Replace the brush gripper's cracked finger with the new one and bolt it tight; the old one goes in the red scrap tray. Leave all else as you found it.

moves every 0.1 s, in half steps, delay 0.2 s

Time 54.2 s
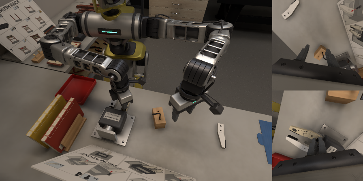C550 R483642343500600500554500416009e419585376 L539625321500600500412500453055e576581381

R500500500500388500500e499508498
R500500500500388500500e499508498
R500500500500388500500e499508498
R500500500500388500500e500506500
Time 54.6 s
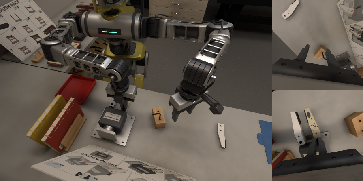C550 R483642343500600500597500474009e419586376 L539625321500600500412500453055e576581381

R500500500500390500500e500506500
R500500500500390500500e500506500
R500500500499388498500e499506498
R500500500500388500500e497506500
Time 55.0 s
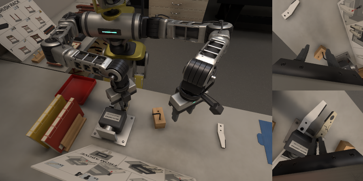C550 R483642343500600500583500555009e419588376 L539625321500600500412500453055e576581381

R500500500500388500500e499506498
R500500500500388500500e500504500
R500500500500388500500e500504500
R500500500500388500500e500504500
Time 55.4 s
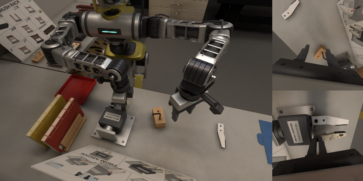C550 R483642343500600500503500600009e418589376 L539625321500600500412500453055e576581381

R500500500499390498500e499504498
R500500500500390500500e500506500
R500500500500388500500e500504500
R500500500499388498500e497504500
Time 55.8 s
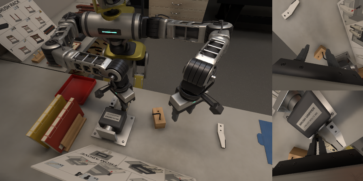C550 R483642344500600500435500576009e418590376 L539625321500600500412500453055e576581381

R500500500499388498500e497504500
R500500500500388500500e500504500
R500500500500388500500e500502500
R500498500500390500500e500502500
